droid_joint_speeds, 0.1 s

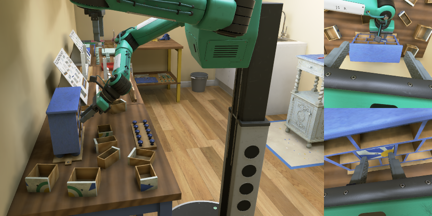R joints 62 21 -104 102 6 -74 -82, 584 2 134, 76 10 -65, 13 -99 0, 40. L joints 100 16 -85 102 -79 95 -93, 500 -28 463, 0 0 -100, 0 100 0, 110. Torso joints 855. Base. Camera 343 1092 625, -7 -92 -39, -100 7 1

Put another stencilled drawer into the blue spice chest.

[-0.03, 0.08, -0.01, 0.14, 0.03, -0.04, 0.01, 0.61, 0.00, 0.00, 0.00, 0.00, 0.00, 0.00, 0.00, 0.00, 0.000, 0.000, 0.000, 0.00]
